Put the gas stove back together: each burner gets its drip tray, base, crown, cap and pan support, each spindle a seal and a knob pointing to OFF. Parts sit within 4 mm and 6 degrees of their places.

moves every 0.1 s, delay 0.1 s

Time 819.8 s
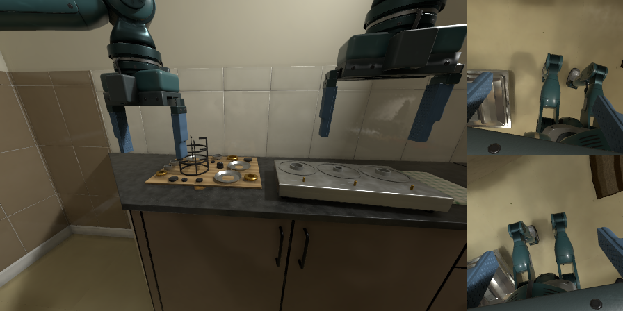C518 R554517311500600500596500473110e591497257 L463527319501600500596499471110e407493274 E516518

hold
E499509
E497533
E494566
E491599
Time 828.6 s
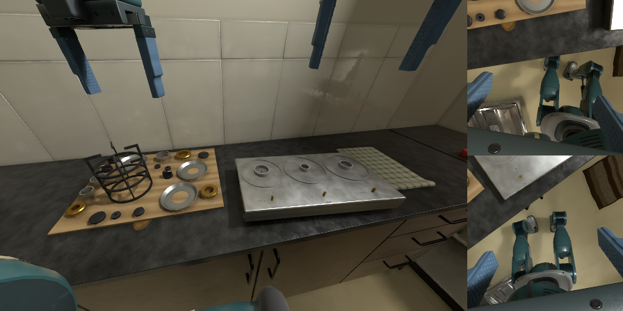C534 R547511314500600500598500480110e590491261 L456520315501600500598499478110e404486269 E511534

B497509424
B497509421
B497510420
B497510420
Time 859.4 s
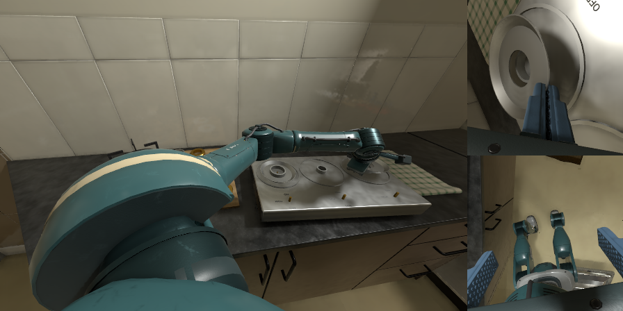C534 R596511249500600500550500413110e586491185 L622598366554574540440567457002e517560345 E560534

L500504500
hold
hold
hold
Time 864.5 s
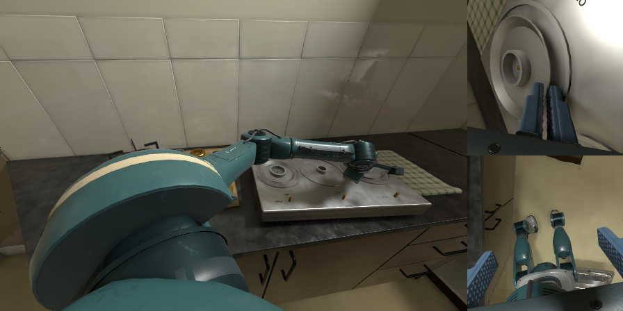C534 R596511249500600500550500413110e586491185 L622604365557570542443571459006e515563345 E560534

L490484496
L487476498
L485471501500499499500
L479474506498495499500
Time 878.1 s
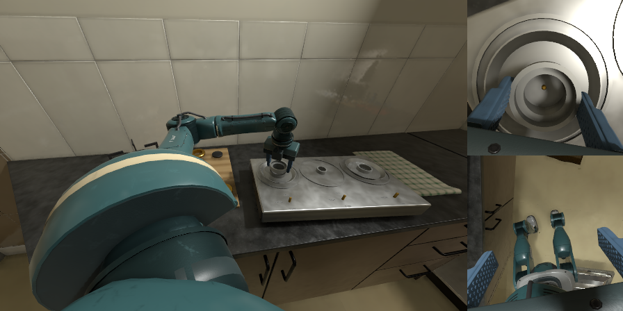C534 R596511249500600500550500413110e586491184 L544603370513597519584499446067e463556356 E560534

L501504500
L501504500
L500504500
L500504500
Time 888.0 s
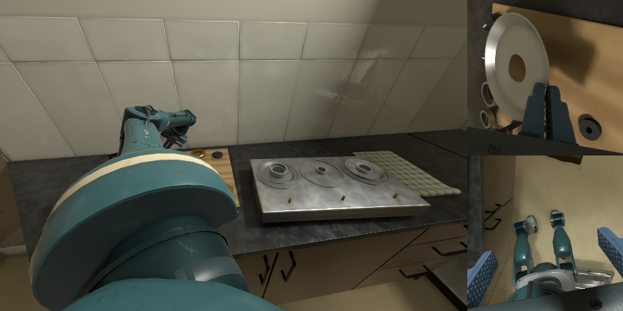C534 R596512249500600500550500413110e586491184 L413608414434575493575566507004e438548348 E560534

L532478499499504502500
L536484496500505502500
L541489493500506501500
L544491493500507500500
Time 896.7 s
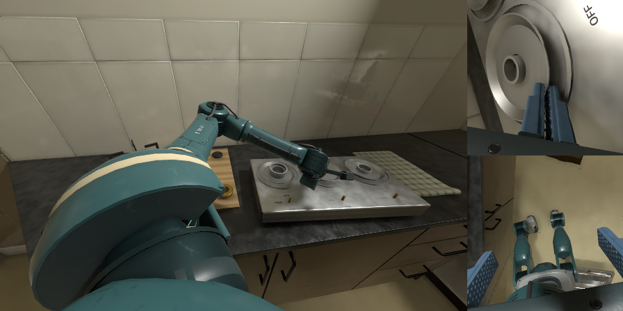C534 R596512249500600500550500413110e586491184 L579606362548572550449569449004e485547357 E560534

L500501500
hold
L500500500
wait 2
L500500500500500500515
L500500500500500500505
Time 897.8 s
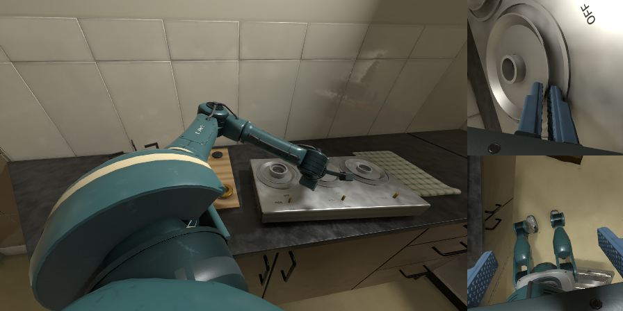C534 R596512249500600500550500413110e586491184 L579607361548572550449569449008e484547357 E560534

L490479497
L486471498500499500500
L481469501498497499500
L474473504495494499500
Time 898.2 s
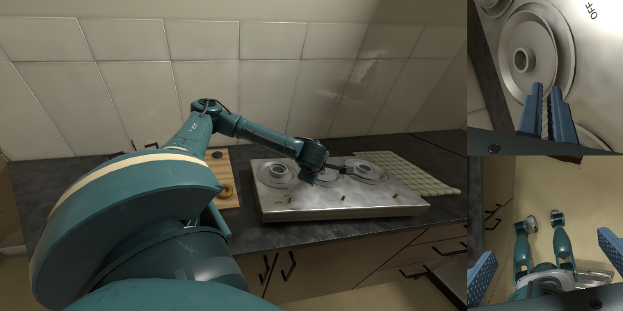C534 R596512249500600500550500413110e586491184 L574598360548572551449570449008e479545357 E560534

L468480506493490499500
L464487507491487499500
L463491507490486499500
L462492508490485499500
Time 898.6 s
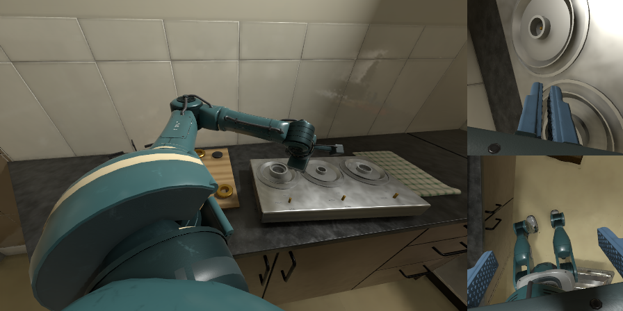C534 R596512249500600500550500413110e586491184 L561588362542576549458565436008e466543357 E560534

L462492509490485499500
L463492509490485499500
L462492509490485499500
L461492508490485498500
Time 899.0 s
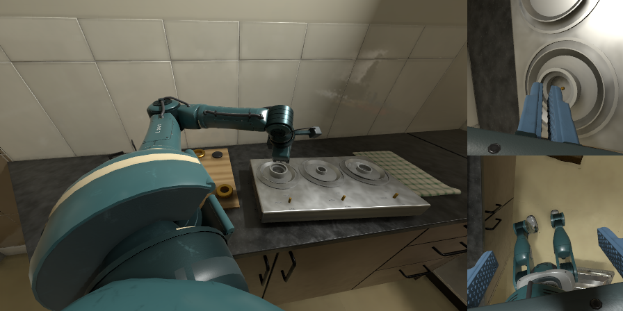C534 R596512249500600500550500413110e586491184 L546585365535582546474556421008e453545354 E560534

L461491507490485498500
L462491508489486499500
L462491509489486499500
L461492510490485499500
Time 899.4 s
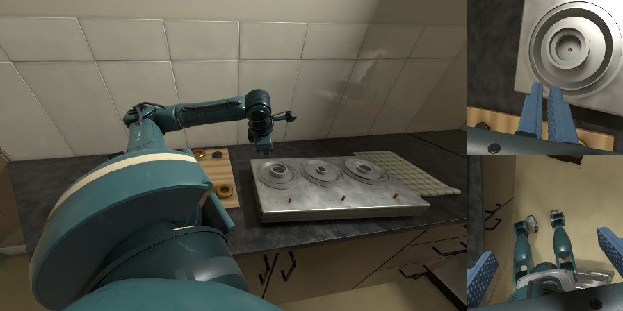C534 R596512249500600500550500413110e586491184 L527581369526588539496541409008e440548348 E560534

L460492510490485499500e480512486
L461491509490485499500e482513487
L466492507491487499500e486510489
L476494504494491499500e491506492
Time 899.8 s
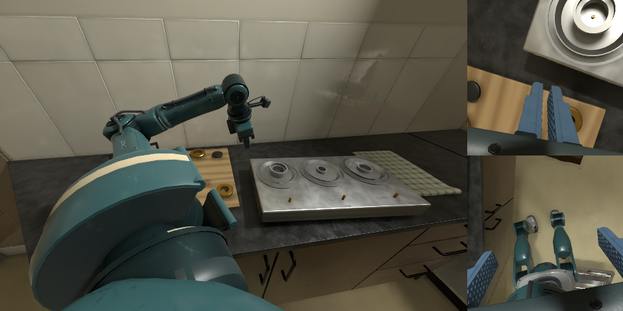C534 R596512249500600500550500413110e586491184 L512577373521593531515528405008e430552342 E560534

L485497502496494500500
L494499501
hold
hold
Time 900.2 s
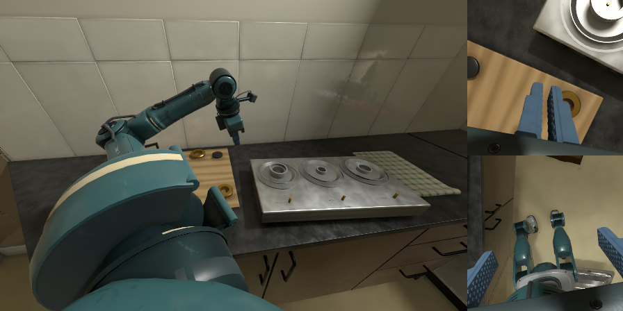C534 R596512249500600500550500413110e586491184 L502576374519595525528519406008e427554340 E560534

hold
L492499499499499500540
L482499499498497500540
L467499499496494499540
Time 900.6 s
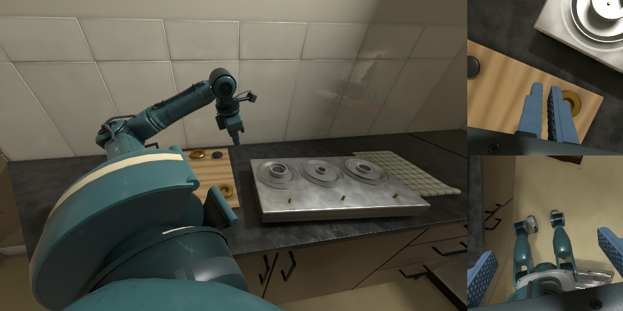C534 R596512249500600500550500413110e586491184 L501575374518595525528519406010e426555339 E560534

L455499499494492499537
L449499498494491499500e474505471
L448499497494491499500e471495466
L446497499494491499500e473487465
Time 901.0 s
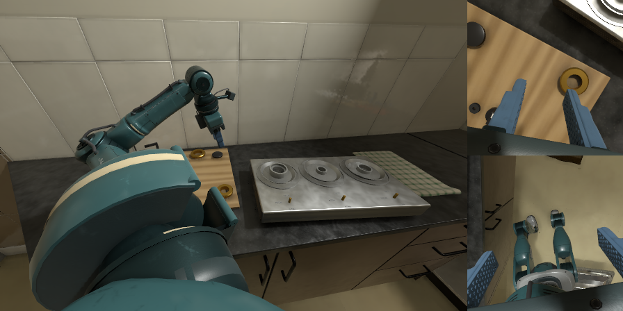C534 R596512249500600500550500413110e586491184 L484575374518596520538512408046e417558330 E560534

L447496502493491500500e476481466
L447496501494492500500e479475466
L448496499495493499500e483479468
L448497497496494500500
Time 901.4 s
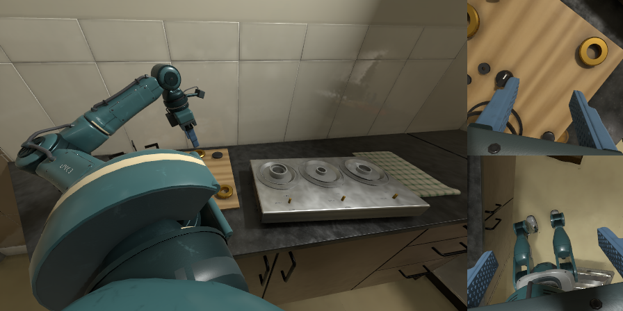C534 R596512249500600500550500413110e586491184 L460574373517598513550503414056e407551314 E560534

L449499495
L447500493
L446499493500499500500
L448499495
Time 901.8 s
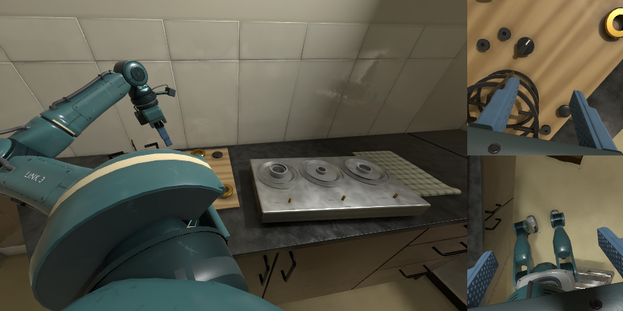C534 R596512250500600500550500413110e586491184 L437573371517598510555499416056e402549302 E560534

L450501496
L451502496e498503489
L451502494
L450501494
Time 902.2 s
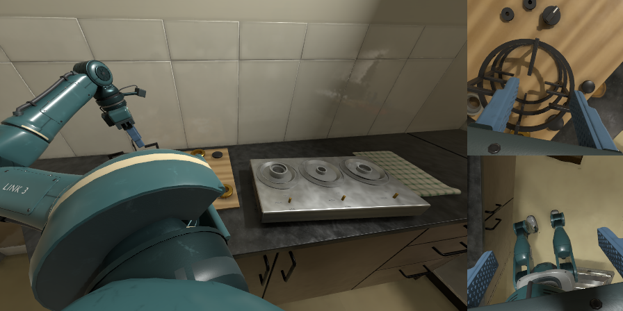C534 R596513249500600500550500413110e586491184 L415573369517598510555499417056e400550294 E560534

L448500494
L449503494
L451509493
L455517494
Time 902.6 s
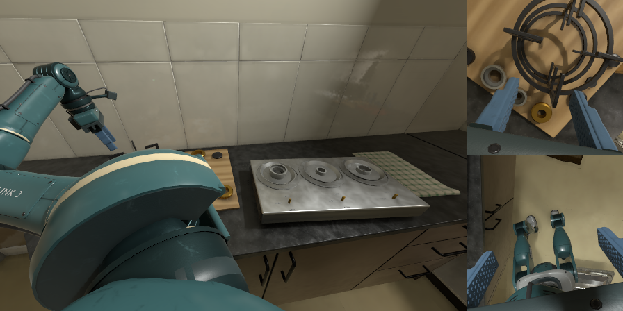C534 R596513249500600500550500413110e586492184 L395574367517598510555499417056e399549292 E560534

L458523494
L468530496
L478536497
L489539499
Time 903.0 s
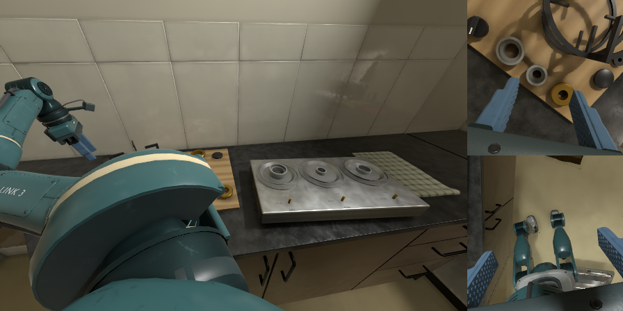C534 R596513249500600500550500413110e586492184 L374584363517598510555499417056e400550293 E560534

L498540500
L501539502
L500538502
L500535501
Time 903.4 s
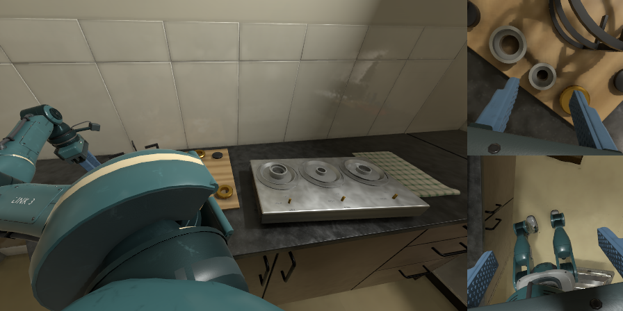C534 R596513249500600500550500413110e586492184 L372601363517598510555499417056e400559292 E560534

L500531499
L500523499
L501515500
L501509500
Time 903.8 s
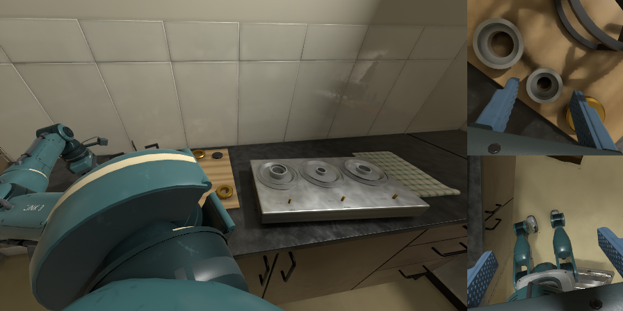C534 R596513249500600500550500413110e586492184 L372615363517598510555499417056e401565292 E560534

L500507500
L500504500
L500502500
hold
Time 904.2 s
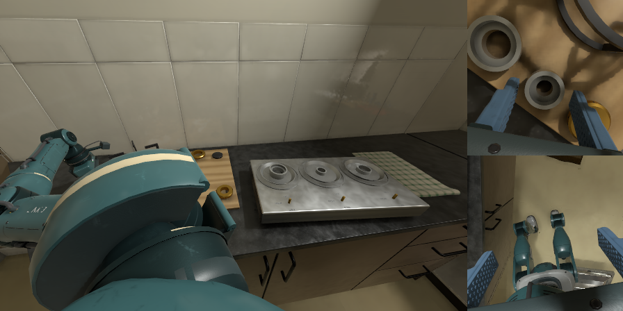C534 R596513249500600500550500413110e586492184 L372618363516598510555499417056e402567292 E560534

L500500500
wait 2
L500501500
L500502500
L500504500
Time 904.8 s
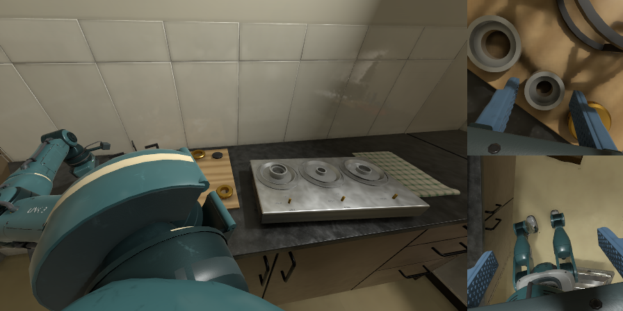C534 R596513249500600500550500413110e586492184 L372619363516598510555499417056e402567292 E560534

L500505500
L500505500
L500505500
L500505500
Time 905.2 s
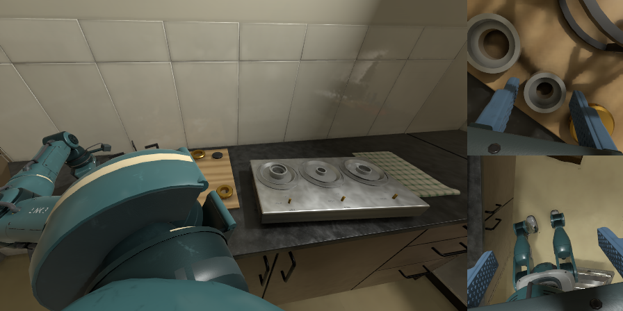C534 R596513249500600500550500413110e586492184 L372621363516598510555499417056e402568292 E560534

L500506500
L501506500
L501505500
L500504500
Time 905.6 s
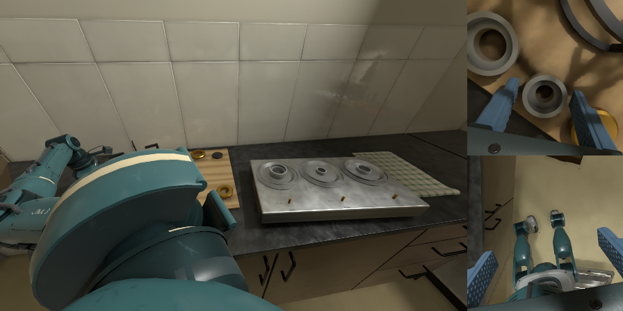C534 R596513249500600500550500413110e586492184 L372623363517598510555499417056e402569292 E560534

L499504500
hold
hold
hold
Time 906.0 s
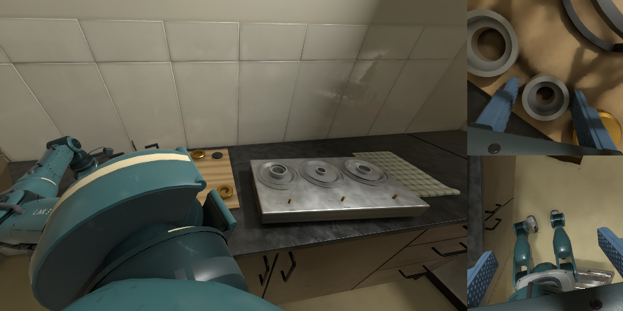C534 R596513249500600500550500413110e586492184 L372624363516598510555499417056e403570292 E560534

L501500500500500500460
L501500500500500500460
L500500499500500500460
L499500500500500500460
L500500500500500500490
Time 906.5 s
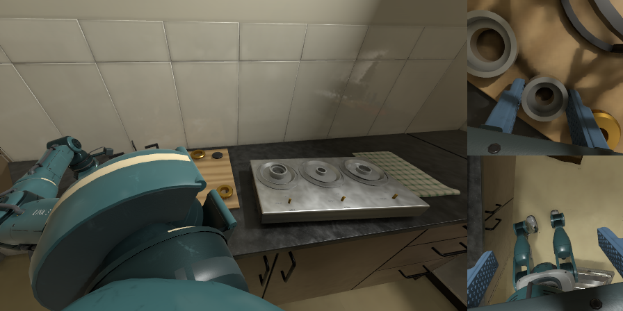C534 R596513249500600500550500413110e586492184 L372624363516598510555499417045e403570292 E560534

L500500500500500500490
L500500500500500500490
hold
L500500500
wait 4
L500496500
L500490499
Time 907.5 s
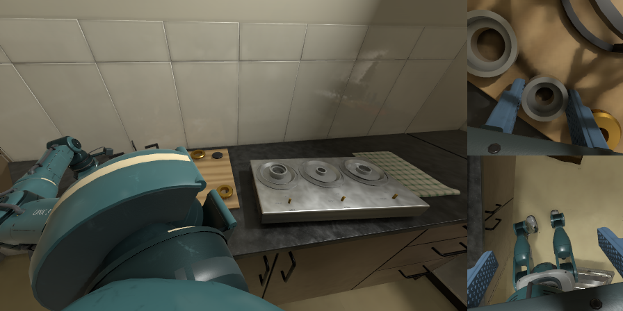C534 R596513249500600500550500413110e586492184 L372624363516598510555499417045e403570292 E560534

L500481500
L500473501
L499465500
L498457499
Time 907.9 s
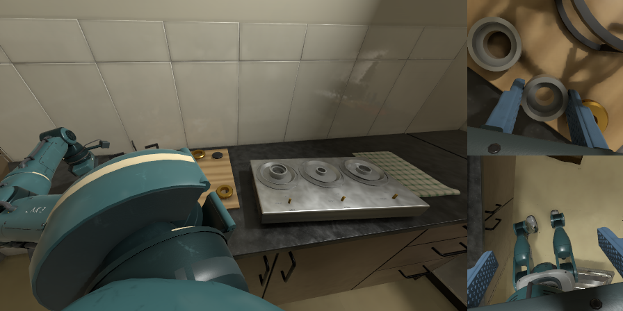C534 R596513249500600500550500413110e586492184 L372615363516598510555500417045e402567292 E560534

L498451499
L500448500
L504450501
L511453502
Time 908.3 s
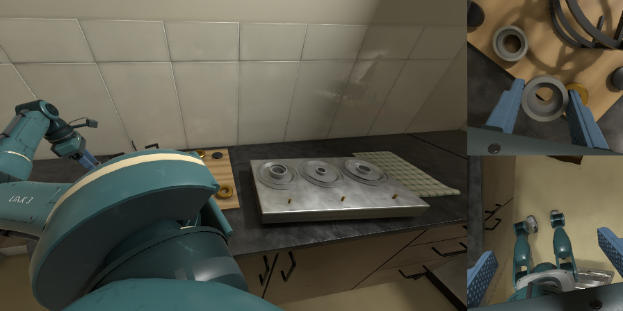C534 R596513249500600500550500413110e586492184 L372593363516598510555500417045e400557292 E560534

L523459503
L533467504
L540474506
L545480507
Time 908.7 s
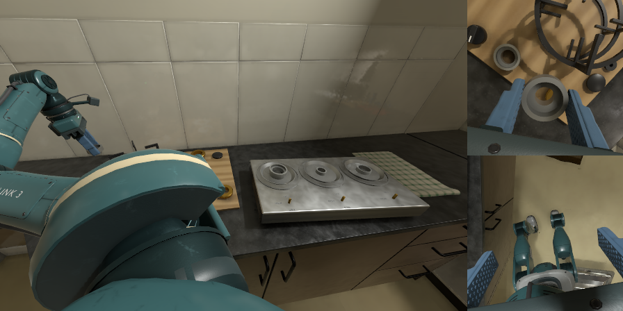C534 R596513249500600500550500413110e586492184 L383576365516598510555500417045e399549292 E560534

L549489505500499499500e499499499
L552496503500498499500
L553500503500497499500
L554500505500497499500
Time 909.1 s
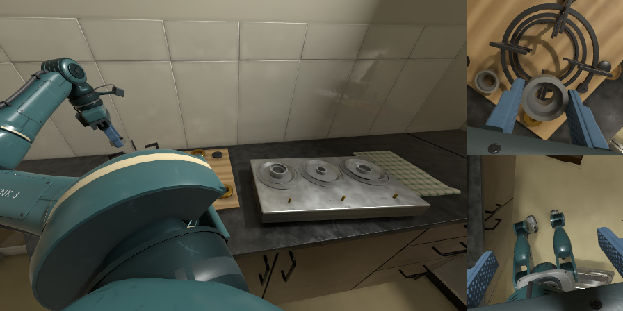C534 R596512249500600500550500413110e586491184 L404571367515598511557500418045e399548291 E560534

L554500506
L553500506500498499500
L551500506500498499500
L551501507500498499500
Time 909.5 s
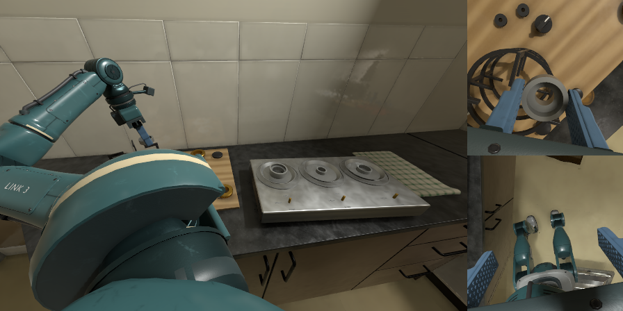C534 R596512249500600500550500413110e586491184 L428571369515598511560500420045e400549296 E560534

L552502507500498499500e507499525
L552503505e509498527
L552505503500499500500e510497527
L552507502e512497529
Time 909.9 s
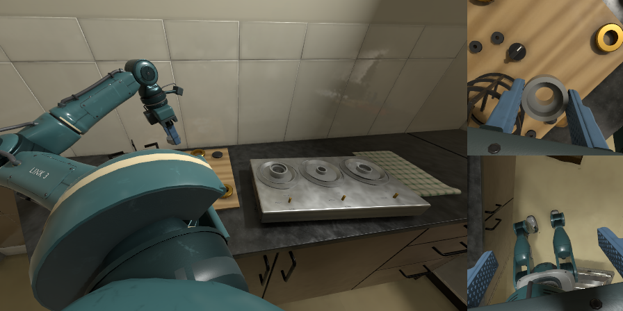C534 R596512249500600500550500413110e586491184 L450572371515598511562499422045e403547306 E560534

L553508501
L549507499
L530505498
L510501499
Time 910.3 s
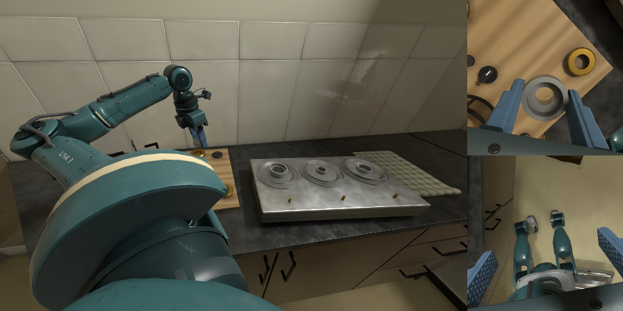C534 R596512249500600500550500413110e586491184 L472575371515598511562500422045e409546318 E560534

hold
hold
hold
hold
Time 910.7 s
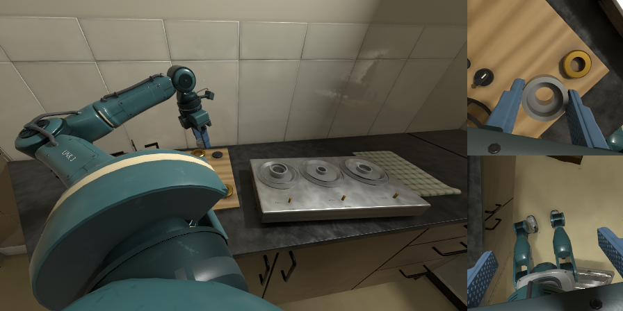C534 R596512249500600500550500413110e586491184 L473575371516598512562499422045e410545320 E560534

L522504501
L544508501
L553509499
L553507498
